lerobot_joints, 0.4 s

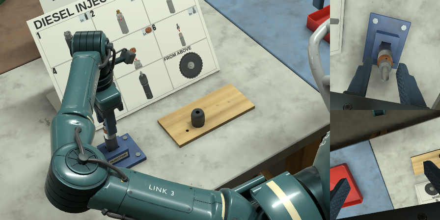R joints 144 31 -91 88 -42 115 -112, 327 -131 367, 0 0 -100, 0 100 0, 110. L joints 128 53 -123 90 -68 90 -56, 481 334 124, 0 0 -100, -100 -7 0, 36. Torso joints 257. Base. Camera -317 545 978, 64 -28 -71, -47 -88 -7
{"right_j1.pos": 143.5, "right_j2.pos": 31.1, "right_j3.pos": -91.3, "right_j4.pos": 88.0, "right_j5.pos": -41.8, "right_j6.pos": 115.1, "right_j7.pos": -112.2, "right_grip.pos": 100, "left_j1.pos": 128.5, "left_j2.pos": 53.5, "left_j3.pos": -123.0, "left_j4.pos": 90.1, "left_j5.pos": -68.2, "left_j6.pos": 89.5, "left_j7.pos": -56.1, "left_grip.pos": 33, "t1.pos": 257.5, "forward.pos": 0.0, "left.pos": 0.0, "turn_left.pos": 0.0}

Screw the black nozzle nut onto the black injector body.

{"right_j1.pos": 143.6, "right_j2.pos": 31.1, "right_j3.pos": -91.3, "right_j4.pos": 88.0, "right_j5.pos": -41.8, "right_j6.pos": 115.1, "right_j7.pos": -112.2, "right_grip.pos": 100, "left_j1.pos": 130.0, "left_j2.pos": 52.7, "left_j3.pos": -121.8, "left_j4.pos": 88.4, "left_j5.pos": -67.1, "left_j6.pos": 92.3, "left_j7.pos": -56.6, "left_grip.pos": 40, "t1.pos": 257.6, "forward.pos": -0.1, "left.pos": 0.0, "turn_left.pos": 0.0}
